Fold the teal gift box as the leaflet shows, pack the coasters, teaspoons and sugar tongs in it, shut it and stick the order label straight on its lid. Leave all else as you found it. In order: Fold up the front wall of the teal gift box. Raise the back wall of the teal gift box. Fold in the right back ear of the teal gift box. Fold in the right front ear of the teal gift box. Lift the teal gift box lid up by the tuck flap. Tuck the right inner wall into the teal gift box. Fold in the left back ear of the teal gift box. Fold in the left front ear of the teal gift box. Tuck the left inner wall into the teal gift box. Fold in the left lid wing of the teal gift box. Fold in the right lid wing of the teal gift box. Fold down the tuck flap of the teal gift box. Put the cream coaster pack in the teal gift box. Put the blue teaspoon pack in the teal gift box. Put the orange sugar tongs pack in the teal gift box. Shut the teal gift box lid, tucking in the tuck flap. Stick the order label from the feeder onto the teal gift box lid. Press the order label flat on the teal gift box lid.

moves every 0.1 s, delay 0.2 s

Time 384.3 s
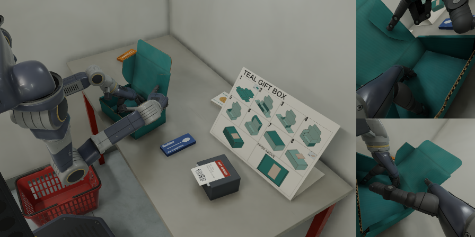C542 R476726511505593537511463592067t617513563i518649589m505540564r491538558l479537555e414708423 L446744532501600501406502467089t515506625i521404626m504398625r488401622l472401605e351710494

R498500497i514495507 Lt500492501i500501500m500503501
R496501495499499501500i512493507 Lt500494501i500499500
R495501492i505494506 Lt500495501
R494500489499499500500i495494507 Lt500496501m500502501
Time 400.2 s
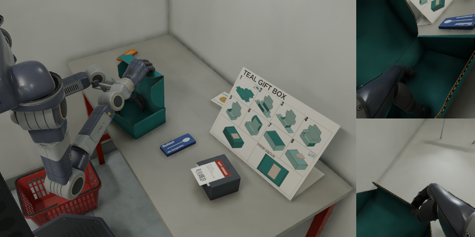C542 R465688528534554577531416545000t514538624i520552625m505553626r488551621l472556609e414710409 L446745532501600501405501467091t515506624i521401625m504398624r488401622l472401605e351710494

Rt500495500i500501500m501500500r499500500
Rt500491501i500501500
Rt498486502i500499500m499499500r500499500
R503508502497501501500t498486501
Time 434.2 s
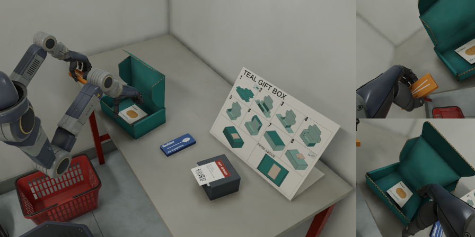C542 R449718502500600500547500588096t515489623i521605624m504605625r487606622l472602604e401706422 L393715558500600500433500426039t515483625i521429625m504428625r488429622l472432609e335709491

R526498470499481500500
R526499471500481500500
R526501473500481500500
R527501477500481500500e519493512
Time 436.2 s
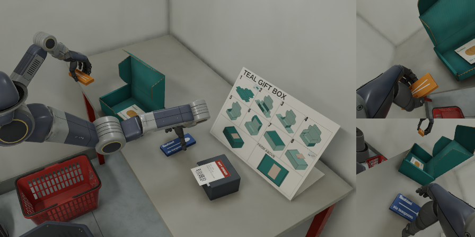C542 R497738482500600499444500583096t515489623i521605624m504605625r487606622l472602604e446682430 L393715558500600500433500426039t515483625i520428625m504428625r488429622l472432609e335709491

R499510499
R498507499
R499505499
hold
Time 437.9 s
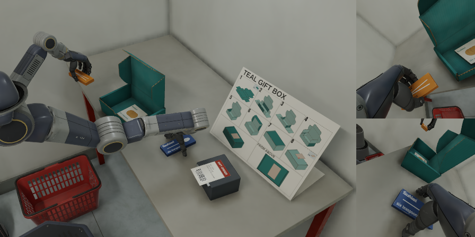C542 R497744482500600500445500583096t515489623i521605624m504605625r487606622l472602604e447682429 L393715558500600500433500426039t515483625i520428625m504428625r488429622l472432609e335709491

R497500501i500495501r500496500l500495502
Rt500506501i500495500m500495500r500496500l500495502
Ri500495500m500495500r500496500l500495502
Rt500504500i500496500m500495500r500496500l499494501
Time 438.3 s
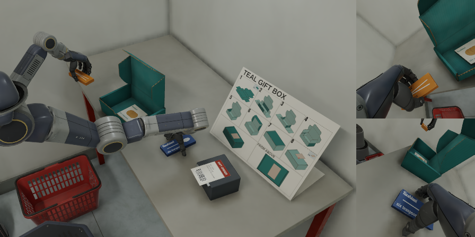C542 R496745483500600500444500583092t515493624i521599626m504600625r487601622l473593608e447682430 L393715558500600500433500426039t515483625i520428625m504428625r488429622l472432609e335709491

Rt500503500i501496500m500495500r500496500l499495501
Rt500503500i501496500m500495500r500496500l499497500 Lt499475494m500507498
Rt500504500i500496500m500495500r500496500l499501499
Ri500496500m500495500r500495500l499503498
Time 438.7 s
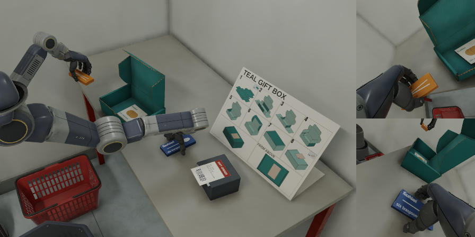C542 R496745483500600500445500583080t515498625i521593626m504593625r487595622l473583611e447682430 L393715558500600500433500426039t515483625i520428625m504428625r488429622l472432609e335709491

Rt499503500i500496500m500495500r500495500l499504498
Rt499503500i500496500m500495500r500495500l499506498
Rt500503500i500496500m500495500r500495500l499508498
Rt500503500i500496500m500495500r500495500
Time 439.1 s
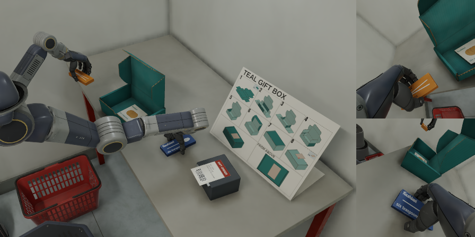C542 R496745483500600500445500583070t515502625i521588626m504586625r487589622l473584611e447682430 L393715558500600500433500426039t515483624i520428625m504428625r488429622l472432609e335709491

Rt500503500i500495500m500495500r500495500
Rt500503500i500496500m500495500r500495500l500502499
Rt500503500i500495500m500495500r500495500
Rt500503500i500495500m500499500r500495500
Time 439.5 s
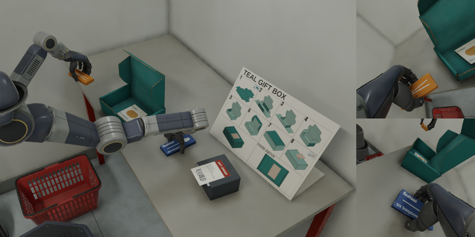C542 R496745483500600500445500583062t515505625i521583626m504581625r488583622l472590609e447682430 L393715558500600500433500426039t515483624i520428625m504428625r488429622l472432609e335709491

Rt500503500i500495500m500501500r500495500
Rt500504500i500495500r500495500
Ri500495500r500495500
Rt500499500i500499500r500495500
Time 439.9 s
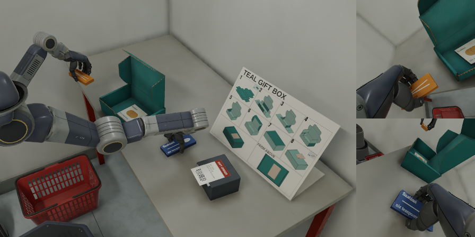C542 R496745483500600500445500583055t515509625i521577626m504580625r488577622l473587610e447682430 L393715558500600500433500426039t515483624i520428625m504428625r488429622l472432609e335709491

Rt500508499i500496499m500497499r500499500
Rt501518498i500492499m500495499r500498499
Rt501525497i500489498m500493499r500496499l499503499
Rt501522497i499488498
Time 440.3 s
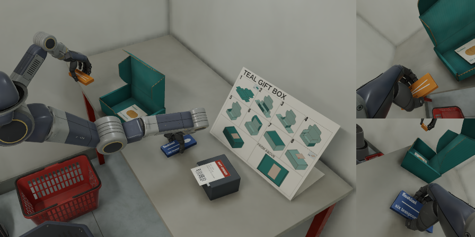C542 R496745483500600500445500583051t516511624i521576625m504577625r487576622l473587610e447682430 L393715558500600500433500426039t515483624i520428625m504428625r488429622l472432609e335709491

Rt501524496i499484497m500493499
hold
Rt500523496
Rt500524496
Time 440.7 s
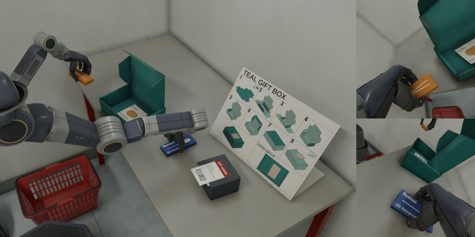C542 R496745483500600500444500583050t516511624i521576625m504576625r487575622l473587610e447682430 L393715558500600500433500426039t515483624i520428625m504428625r488429622l472432609e335709491

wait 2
R499498499
R499496499
R498492499
R497488498
R498484498
R498481499t499524496i500485497
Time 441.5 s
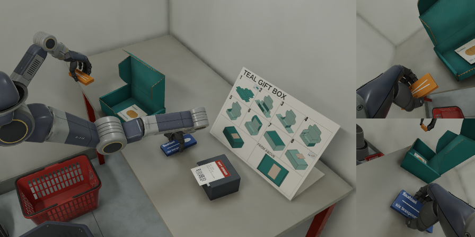C542 R496743483500600500444500583050t516511624i521576625m504576625r487575622l473587610e446683430 L393715558500600500433500426039t515483624i520428625m504428625r488429622l472432609e335709491

R498482499
R497486499
R498491499
R499495499
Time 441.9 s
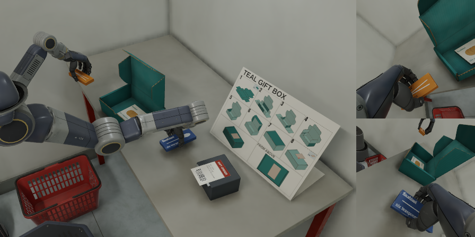C542 R495735482501600500445500583050t515511624i521576625m504576625r487575622l473587610e444684430 L393715558500600500433500426039t515483624i520428625m504428625r488429622l472432609e335709491

R500497499
hold
R499499499
hold
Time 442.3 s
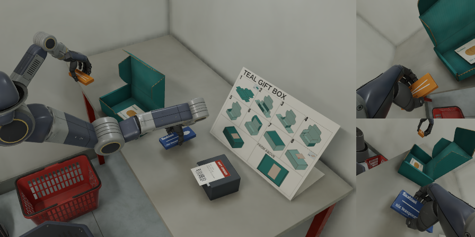C542 R496734482500600500444500583050t515511624i521576625m504576625r487575622l473587610e445683430 L393715558500600500433500426039t515483624i520428625m504428625r488429622l472432609e335709491

hold
R497497499500501500500
R496496498500502500500
R492492498500505500500
R488487498500508500500
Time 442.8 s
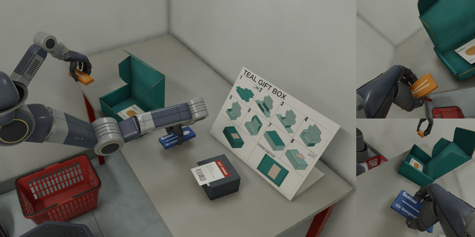C542 R495733482500600500446500584050t515511624i521576625m504576625r487575622l472588610e443685430 L393715558500600500433500426039t515483624i520428625m504428625r488429622l472432609e335709491

R482483497500511500500
R478480495500514500500e472518501
R475479496500516500500
R474480497500518500500t498524496
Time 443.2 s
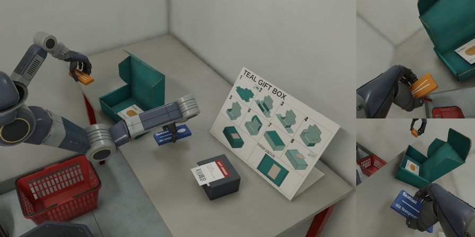C542 R488726481500600500460500592050t515511624i521575625m504576625r487575622l472588610e433692430 L393715558500600500433500426039t515483624i520428625m504428625r488429622l472432609e335709491

R474484500500518500500
R474488503500518501500
R473491505500518501500
R472494507500518500500
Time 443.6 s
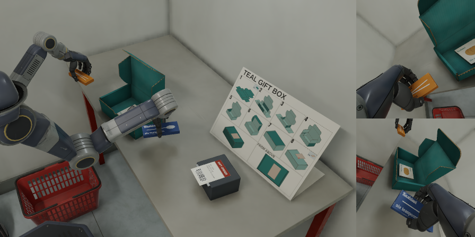C542 R477720481500600500487500599050t514511624i521575625m504576625r487576622l472588610e420700428 L393715558500600500433500426039t515483624i520428625m504428625r488429622l472432609e335709491

R473496510500518500500
R473497513500518500500
R473497519500519500500t501524496r501495499
R473498524500519500500
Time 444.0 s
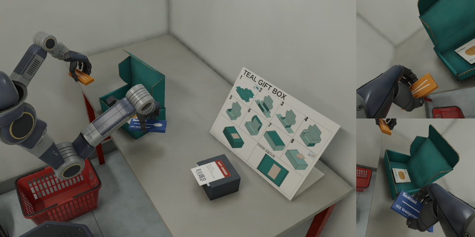C542 R465718486500600500514500599050t514511624i521575625m504576625r487576622l472588610e409704422 L393715558500600500433500426039t515483624i520428625m504428625r488429622l472432609e335709491

R473499528500519500500
R473500530500518500500
R474501531500518500500
R477501533501518500500
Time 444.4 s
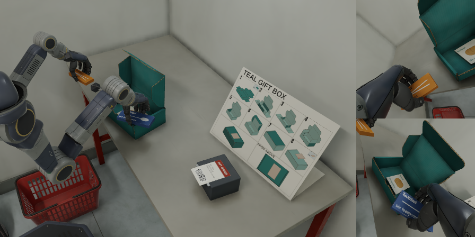C542 R453718498500600499542501591050t514511624i521575625m504576625r488576622l472588610e403705421 L393715558500600500433500426039t515483624i520428625m504428625r488429622l472432609e335709491

R483502533501516500500
R490503532500513500500e493490523
R495504532500511500500
R498505531500510500500
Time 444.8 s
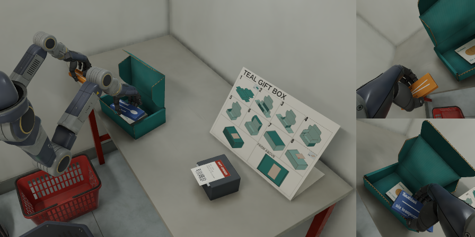C542 R446719512500600499562501578050t514511624i521575625m504576625r488576622l472588610e399702429 L393715558500600500433500426039t515483624i520428625m504428625r488429622l472432609e335709491

R501507528501508500500t502524496m500494498
R502509525501506500500
R503512518500504500500
R504514512500503500500
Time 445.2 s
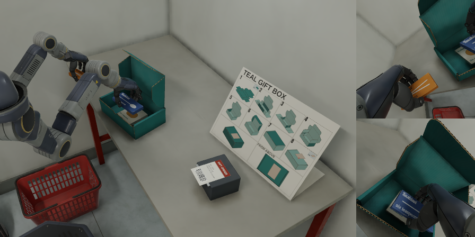C542 R446723527499600499572501569050t515511624i521575625m504576625r488575622l472588609e399697438 L393715558500600500433500426039t515483624i520428625m504428625r488429622l472432609e335709491

R504517507
R503517504
R502517501
R501517500
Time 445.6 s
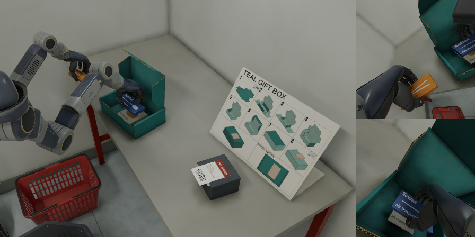C542 R447731530499600499573501568050t515511624i521575625m504576625r488575622l472588609e400695440 L393715558500600500433500426039t515483624i520428625m504428625r488429622l472432609e335709491

R501516499
R501513498
R500510498
R500507499
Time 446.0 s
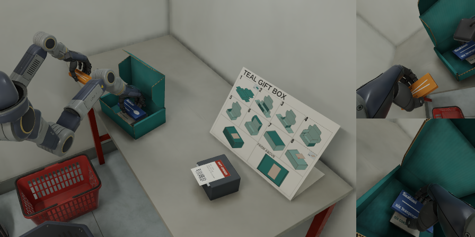C542 R448738530499600499573501568050t515511624i521575625m504575625r488575622l472588609e401696439 L393715558500600500433500426039t515483624i520428625m504428625r488429622l472432609e335709491

R500504499
R500502499
hold
R500500499
